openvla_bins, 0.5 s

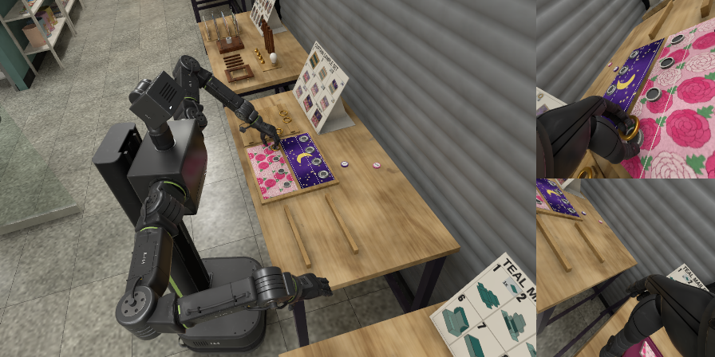R 100 303 919, 13 70 70, 84 -45 30, 81, tips 13 -10 103, 18 89 104, 3 89 105, -11 90 102, -24 88 86. L 12 -154 1646, 15 71 69, -95 -9 30, 26, tips 13 -20 104, 20 -59 106, 5 -59 106, -8 -34 55, -18 -33 50. Base. Camera 1065, -13 -71 -70

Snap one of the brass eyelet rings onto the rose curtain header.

128 128 128 128 128 128 255 128 128 128 128 128 128 128 128 128 128 128 128 128 128 128 129 133 133 128 128 128 86 128 128 128 128 128 128 128 128 128 128 128 128 128 128 128 128 128 128
